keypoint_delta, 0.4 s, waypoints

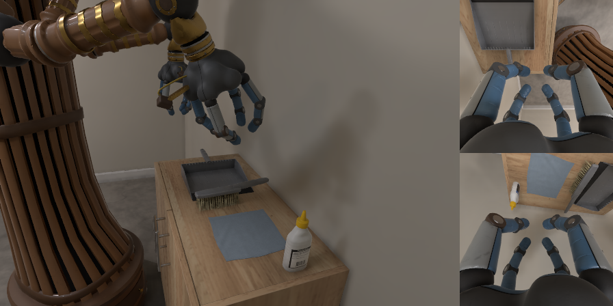R 27 189 590, 44 86 25, 18 -35 92, 46, tips 0 -34 178, 32 0 178, 0 32 178, -32 0 178. L -191 271 1052, 0 100 0, -42 0 -91, 45, tips 0 34 178, 31 0 178, 0 -31 178, -31 0 178. Camera 552, 2 39 92, 100 -5 0

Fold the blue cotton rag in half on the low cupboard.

R500500501498501495500498504t500498500i503500502m500503502r497500502 L500500500498500497502500505t500500500i504500501m500496501r497500501
